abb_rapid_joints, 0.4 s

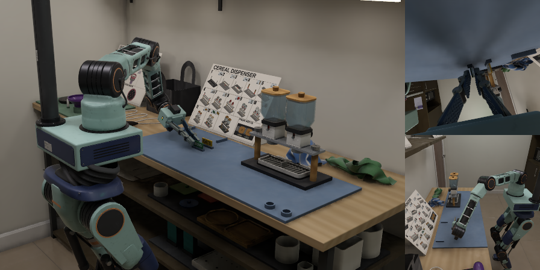R joints -34 80 12 58 -54 99 -27, 502 150 41, -1 -90 -44, 100 -1 0, 13. Torso joints 391. Base. Camera -716 -1325 669, 62 72 -30, 76 -65 1
MoveAbsJ [-34.2,80.1,12.1,58.1,-53.6,98.9,-26.5], vmax, fine, tool0;
g_MoveTo 12.7;
Set_torso [390.7];
Set_base [0.0,0.0,0.0];

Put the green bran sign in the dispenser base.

MoveAbsJ [-34.2,80.0,12.0,58.2,-53.6,98.8,-26.5], vmax, fine, tool0;
g_MoveTo 0.0;
Set_base [0.0,-0.1,0.0];
